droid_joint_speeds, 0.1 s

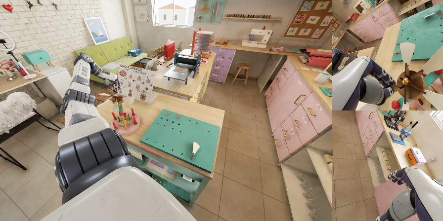R joints 102 40 -82 118 -112 102 -90, 514 -137 423, 0 0 -100, 96 -29 0, 96, tips 15 -12 123, 21 106 124, 4 106 125, -13 107 122, -28 104 102. L joints -8 75 56 36 83 -102 -88, 272 793 293, 6 -1 -100, -88 47 -6, 0, tips 14 -39 124, 23 -52 126, 5 -53 125, -10 -43 56, -22 -42 51. Torso joints 822. Head 51 42. Camera 103 65 721, 47 58 -67, 77 -63 0

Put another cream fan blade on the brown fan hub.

[0.00, 0.00, 0.00, 0.00, 0.00, 0.00, 0.00, 0.00, 0.000, 0.000, 0.000, 0.000, 0.000, 0.000, 0.000, 0.000, 0.000, 0.000, 0.000, 0.000, 0.000, 0.000, 0.000, -0.13, -0.21, 0.38, 0.24, -0.08, -0.02, 0.19, 1.00, 0.000, 0.000, 0.000, 0.000, 0.000, 0.000, 0.000, 0.000, 0.000, 0.000, 0.000, 0.000, 0.000, 0.000, 0.000, -0.001, 0.00, 0.00]
